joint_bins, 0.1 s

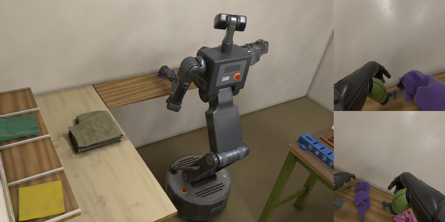R joints 75 62 -92 142 11 -67 98, 440 -137 242, 41 28 -87, 90 1 43, 21, tips 15 21 124, 15 72 125, 7 44 74, -10 40 66, -22 39 59. L joints 12 6 -33 89 -60 -39 87, 584 75 77, 73 -11 -67, -67 -25 -70, 24, tips 15 -20 124, 15 -74 125, 6 -44 74, -10 -40 66, -22 -39 59. Torso joints 471. Base. Camera -1270 1175 1272, 68 -43 -59, -47 -88 9

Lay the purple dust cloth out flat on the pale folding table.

128 128 128 128 128 128 128 57 128 128 128 128 128 128 128 128 128 128 128 128 128 128 128 130 127 128 124 127 129 130 63 128 128 128 128 128 128 128 128 128 128 128 128 128 128 128 128 128 128 128
